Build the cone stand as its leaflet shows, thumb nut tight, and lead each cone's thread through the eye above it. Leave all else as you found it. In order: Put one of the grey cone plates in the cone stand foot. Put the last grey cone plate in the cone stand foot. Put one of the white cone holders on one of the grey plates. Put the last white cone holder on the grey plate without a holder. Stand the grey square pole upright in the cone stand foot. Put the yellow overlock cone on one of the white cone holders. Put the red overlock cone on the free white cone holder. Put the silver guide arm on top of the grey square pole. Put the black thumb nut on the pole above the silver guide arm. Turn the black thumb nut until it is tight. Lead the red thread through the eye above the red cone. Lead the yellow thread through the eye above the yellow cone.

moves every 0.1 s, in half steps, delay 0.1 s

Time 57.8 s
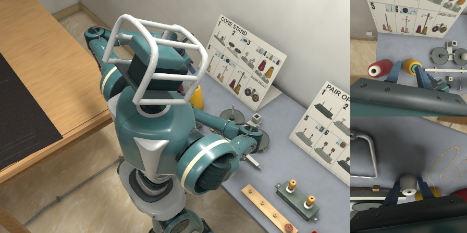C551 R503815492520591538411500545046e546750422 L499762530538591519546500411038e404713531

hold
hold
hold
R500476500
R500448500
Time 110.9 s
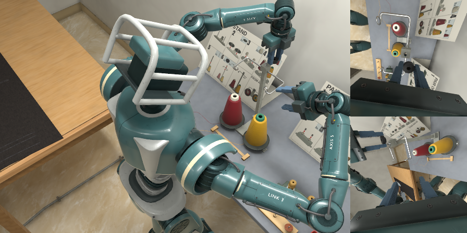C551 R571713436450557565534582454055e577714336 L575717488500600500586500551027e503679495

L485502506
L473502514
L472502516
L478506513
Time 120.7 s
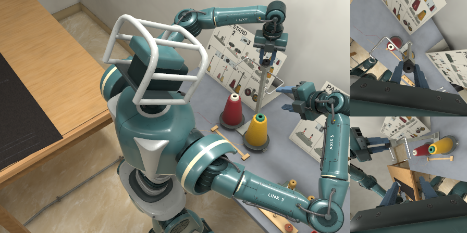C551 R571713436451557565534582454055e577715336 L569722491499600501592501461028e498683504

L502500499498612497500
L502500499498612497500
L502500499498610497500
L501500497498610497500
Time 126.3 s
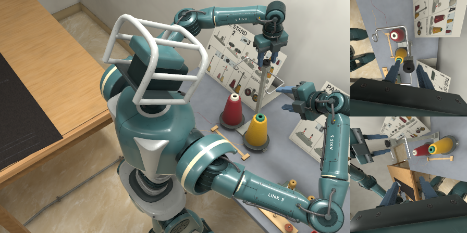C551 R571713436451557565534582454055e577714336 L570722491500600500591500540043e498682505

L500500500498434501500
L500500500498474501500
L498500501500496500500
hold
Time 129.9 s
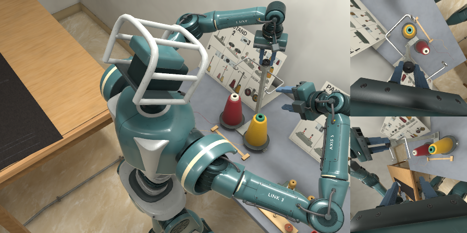C551 R571713436450557565534582454055e577714336 L569722491499600500408499538027e499688505

L502500499500612496500
L502500499498610497500
L502500499498610497500
L501500497498604497500
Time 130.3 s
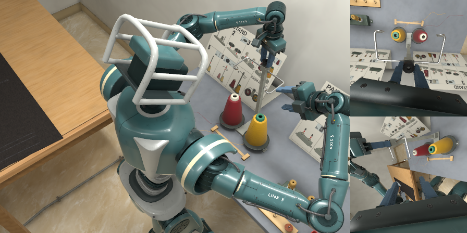C551 R571713436451557565534582454055e577714336 L570722491499600501464499593027e500688505

L501500497496568498500
L500500500497526499500
hold
L499500498497500499500
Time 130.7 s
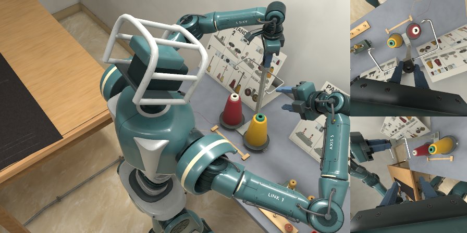C551 R571713436451557565534582454055e577714336 L570722491500600501503499600027e500688505

hold
hold
L502500499497500499516
hold
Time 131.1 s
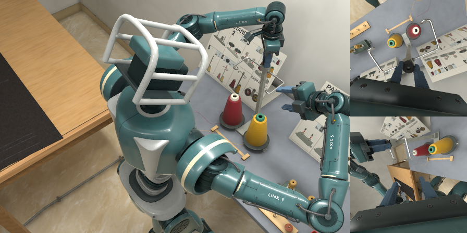C551 R571713436451557565534582454055e577714336 L569722491500600501503499600027e500688505

hold
hold
L498500501498492501500
L500500500498456501500
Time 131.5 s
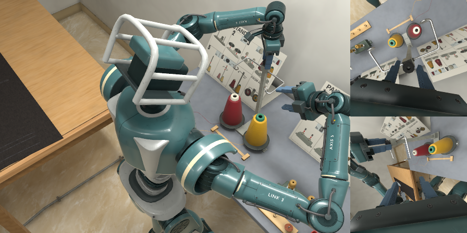C551 R571713436451557565534582454055e577714336 L570722491500600500503500600043e500689505

L500500500500414500500
L500500500501394502500
L500500500499390503500
L500500500498390501500
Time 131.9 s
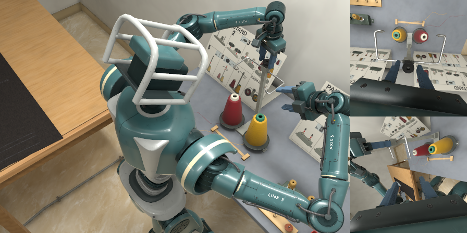C551 R571713436451557565534582454055e577714336 L570722491500600500445500584043e499688506

L500500500500388500500
L500500500501388502500
L500500500499390503500
L500500500498390501500
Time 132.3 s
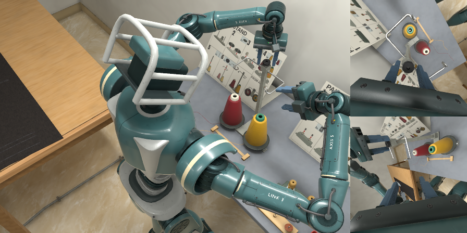C551 R571713436451557565534582454055e577714336 L570722491500600501402500518043e499688505

L500500500498390501500e496490500
L500500500498390501500
L500500500501388502500
L500500500501388502500
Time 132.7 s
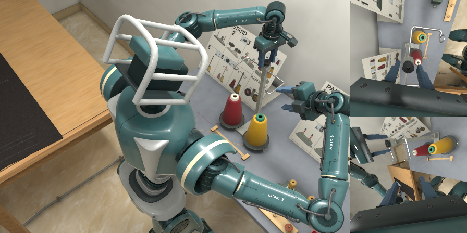C551 R571713436451557565534582454055e577715336 L570722491500600500419500442043e499686505

L500500500498390501500
L500500500498390501500
L500500500501390502500
L500500500501390502500
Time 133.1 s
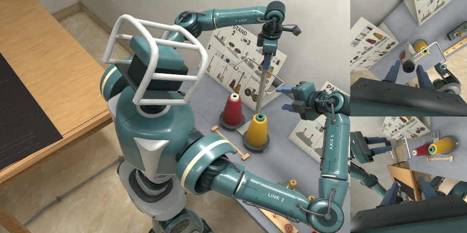C551 R571713436451557565534582454055e577715336 L570722491500600500487500401043e498685505

L500500500498390501500
L500500500498388501500
L500500500499388503500
L500500500501390502500
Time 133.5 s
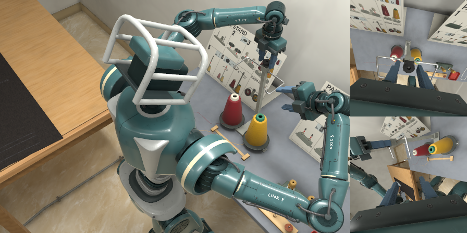C551 R571713436450557565534582454055e577715336 L570722491500600500562500422043e498684505

L500500500501390502500
L500500500498390501500
L500500500498390501500
L500500500499388503500
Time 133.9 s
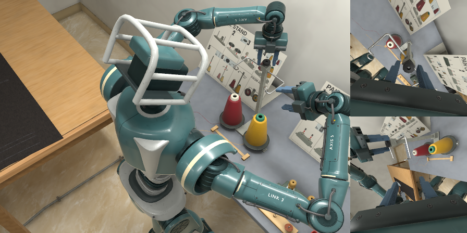C551 R571713436450557565534582454055e577715336 L570722491500600500600500491043e498683505

L500500500499388503500
L500500500501390502500
L500500500500398500500
L500500500500434500500
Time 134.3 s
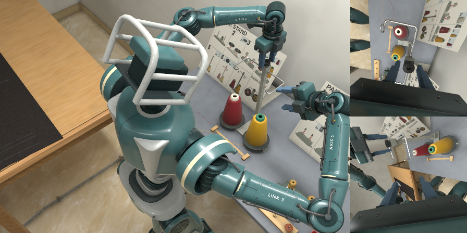C551 R571713436450557565534582454055e577715336 L570722491500600500576500565043e498681504

hold
L500500500500496500500
hold
hold
L500500500498500501472
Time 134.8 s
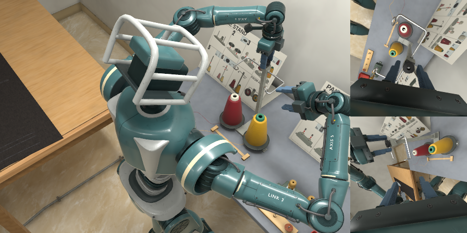C551 R571713436450557565534582454055e577715336 L570722491500600500561500579043e497680504

hold
hold
hold
hold
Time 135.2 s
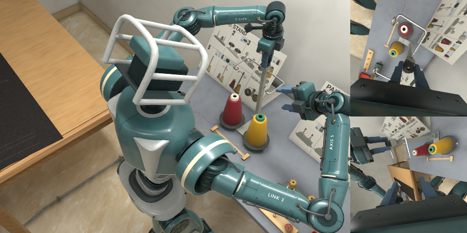C551 R571713436451557565534582454055e577715336 L570722491500600500561500579028e497681504

hold
L500500500500508500500
L500500500502546499500
L500500500502586499500
L500500500501606497500
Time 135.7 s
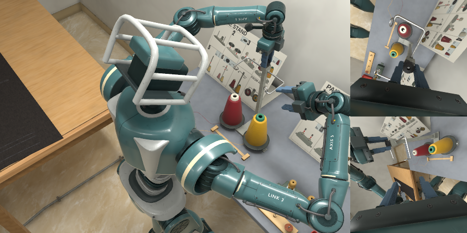C551 R571713436451557565534582454055e577715336 L570722491500600500571500570028e497681504

L500500500501610497500
L500500500501610497500
L502500499499612498500
L502500499498612497500
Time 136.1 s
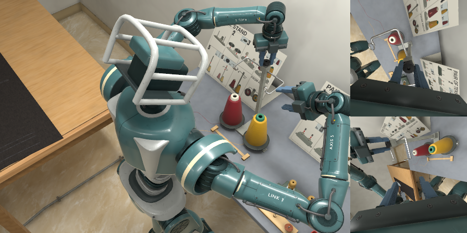C551 R571713436451557565534582454055e577715336 L569722491499600501600501500028e498682505

L502500499498610497500
L502500499500610496500
L502500499498612497500
L502500499498612497500
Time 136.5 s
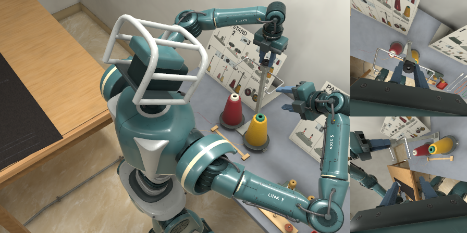C551 R571713436451557565534582454055e577715336 L569722491499600501569501427028e499684505

L502500499498610497500
L502500499498610497500
L502500499496610498500
L499500498496612498500
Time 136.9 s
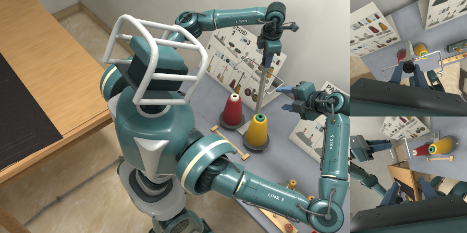C551 R571713436451557565534582454055e577715336 L570722491500600502495502400027e499685505

L499500498497612499500
L499500498497610499500
L501500497497610499500
L499500498497612499500
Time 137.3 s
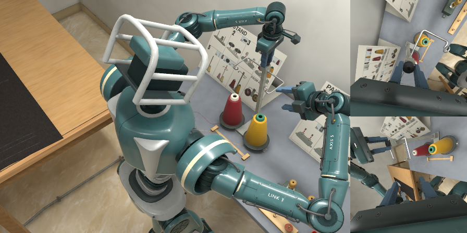C551 R571713436451557565534582454055e577715336 L570722491500600501424501435027e499686505

L500500500499612498500
L500500500499610498500
L500500500499610498500
L502500499499610498500
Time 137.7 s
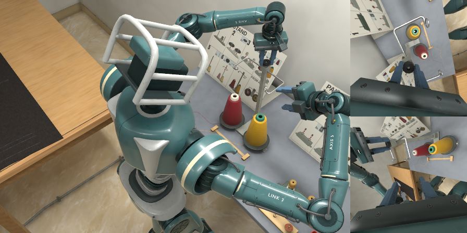C551 R571713436451557565534582454055e577715336 L570723491500600500400500510027e499687506

L502500499499610498500
L502500499501612497500
L502500499500612496500
L502500499498612497500
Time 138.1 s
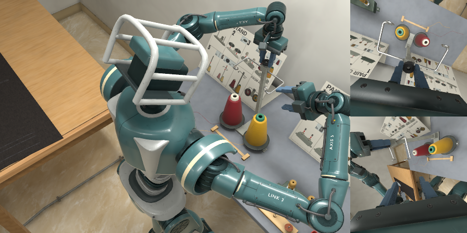C551 R571713436451557565534582454055e577715336 L569723491499600501438499578027e500688505

L502500499498604497500
L501500497496566498500
hold
L499500498497504499500
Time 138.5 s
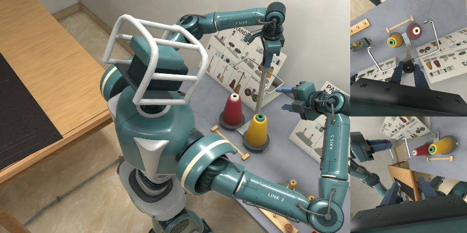C551 R571713436451557565534582454055e577715336 L570723491500600501501499600027e500689505

hold
L500500500497500499516
hold
hold
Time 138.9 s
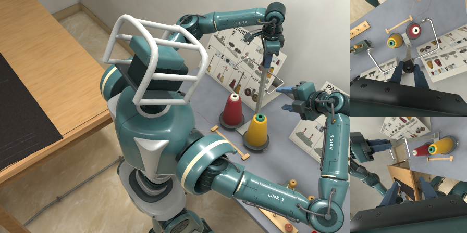C551 R571713436451557565534582454055e577715336 L570723491500600501503499600028e500689506

L500500500
L500500500498492501500
L500500500498456501500
L500500500498416501500
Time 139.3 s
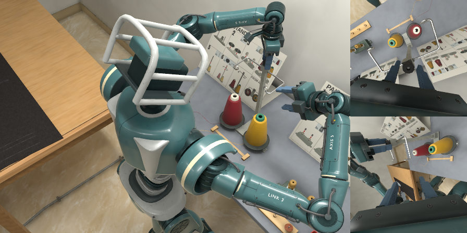C551 R571713436451557565534582454055e577715336 L570723491500600500501500600043e499689506

L500500500501394502500
L500500500501392502500
L500500500499390503500
L500500500498390501500
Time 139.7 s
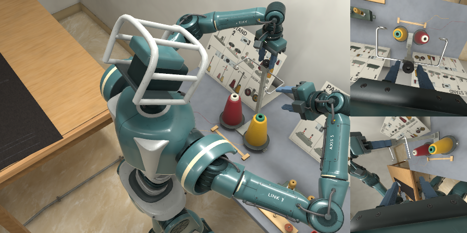C551 R571713436451557565534582454055e577715336 L570723491500600500437500578043e499688505

L500500500500390500500
L500500500500390500500
L500500500498390501500
L500500500499390503500
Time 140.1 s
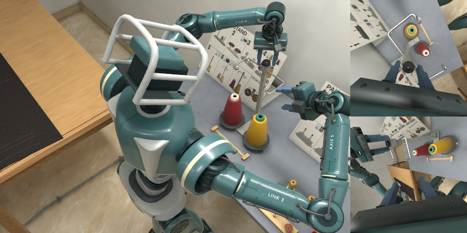C551 R571713436451557565534582454055e577715336 L570723491500600500400500509043e499688506

L500500500499392503500
L500500500498392501500
L500500500500390500500
L500500500501390502500
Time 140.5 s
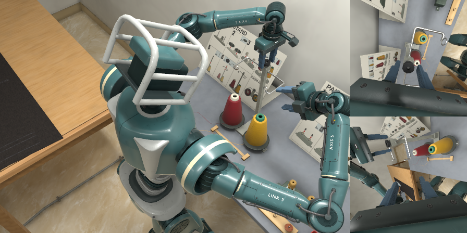C551 R571713436450557565534582454055e577715336 L570723491500600500424500435043e499687506

L500500500499390503500e496488498
L500500500498390501500
L500500500500390500500
L500500500499392503500
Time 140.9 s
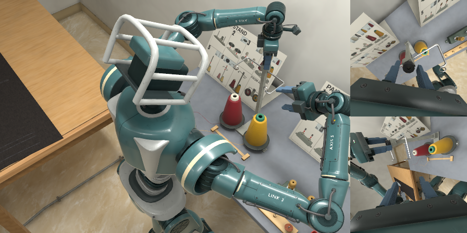C551 R571713436450557565534582454055e577715336 L570723491500600500494500400043e498685505

L500500500498392501500
L500500500500390500500
L500500500501390502500
L500500500499398503500
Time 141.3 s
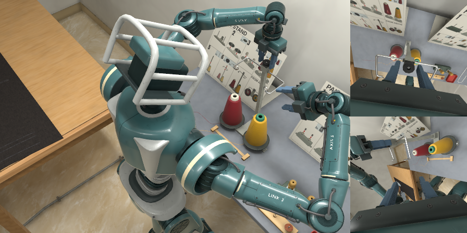C551 R571713436450557565534582454055e577715336 L570723491500600500567500426043e498684505

L500500500498434501500
hold
L500500500500496500500
hold
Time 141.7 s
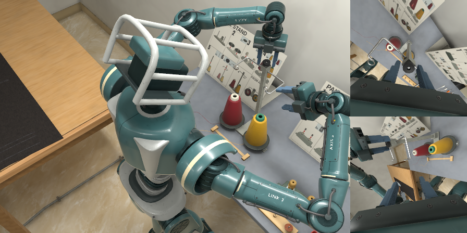C551 R571713436450557565534582454055e577715336 L570723491500600500594500466043e498683505

hold
L500500500500500500472
hold
hold
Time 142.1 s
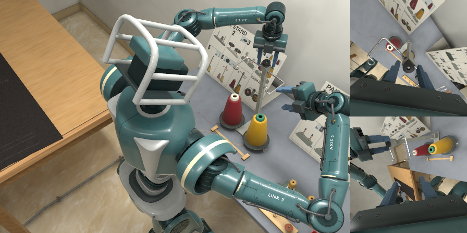C551 R571713436451557565534582454055e577715336 L570723491500600500594500466043e498683505

hold
hold
hold
L500500500500508500500
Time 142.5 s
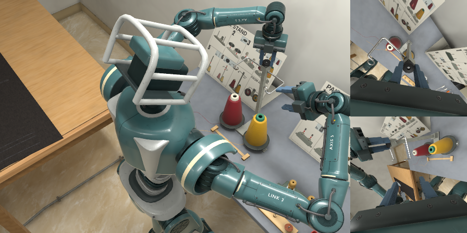C551 R571713436451557565534582454055e577715336 L570723491500600500594500467027e498683505

L500500500500546500500
L500500500502586499500
L500500500501606497500
L500500500501610497500
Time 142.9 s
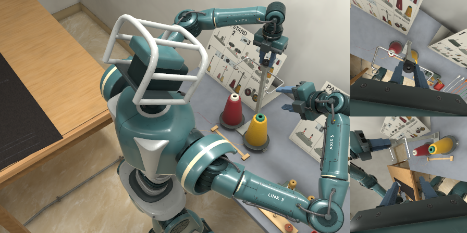C551 R571713436451557565534582454055e577715336 L570723491499600500573501431027e498684505

L502500499498610497500
L502500499498610497500
L501500497498610497500
L501500497496610498500
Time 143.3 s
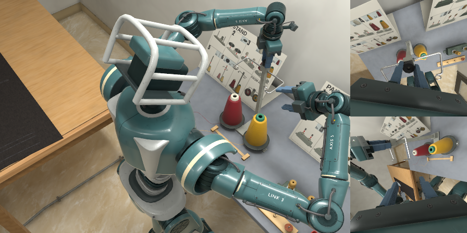C551 R571713436450557565534582454055e577715336 L569723491499600501501501400027e499685505

L502500499497612499500
L502500499497612499500
L499500498497610499500
L499500498497610499500
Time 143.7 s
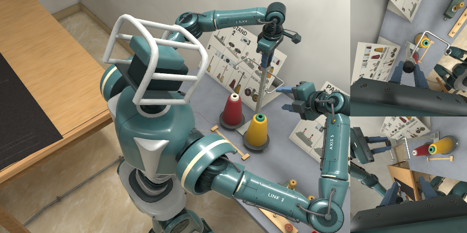C551 R571713436451557565534582454055e577715336 L570723491500600501429501430028e499686505

L499500498497610499500
L499500498497610499500
L500500500499610498500
L500500500499610498500
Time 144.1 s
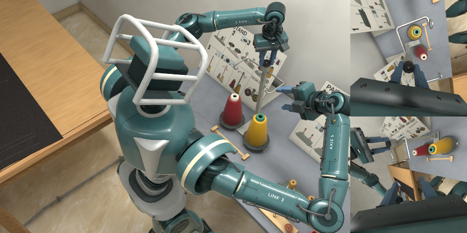C551 R571713436450557565534582454055e577715336 L570723491500600500400500502028e499687506

L500500500499610498500
L502500499499606498500
L501500497499570498500
L499500498
